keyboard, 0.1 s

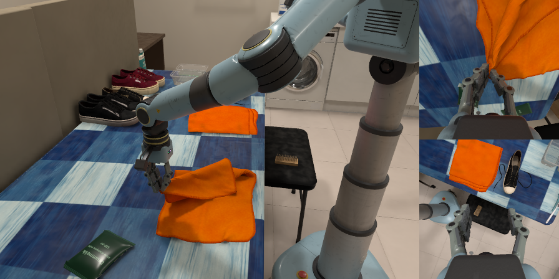R 327 273 1512, -42 90 -9, -28 -3 96, 75. L -129 545 709, 1 100 1, 95 -1 -31, 2. Camera 1391, 0 49 87, 100 -1 0

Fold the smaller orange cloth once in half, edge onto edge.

L> a2 f10 s12 x2
